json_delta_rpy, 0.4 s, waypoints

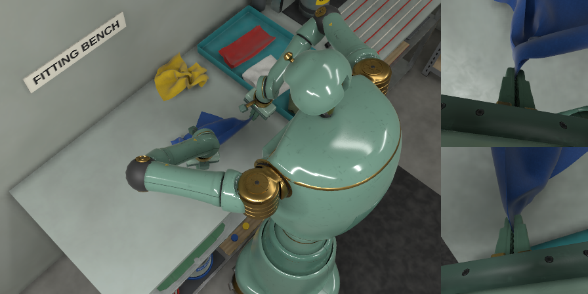R 408 -145 865, 18 5 -98, 98 0 18, 2. L 409 144 861, 18 0 -98, -56 -82 -10, 3. Base. Camera -160 647 2330, 34 -36 -87, -72 -69 1

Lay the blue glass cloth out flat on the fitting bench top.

{"right": {"position": {"x": -60.2, "y": -2.8, "z": -44.9}, "grip": 0.04}, "left": {"position": {"x": -60.2, "y": 1.6, "z": -40.3}, "rotation": {"roll": 1.5, "pitch": 0.0, "yaw": -8.2}, "grip": 0.04}, "base": {"forward": 0.1, "left": 0.0, "turn_left": 0.0}}
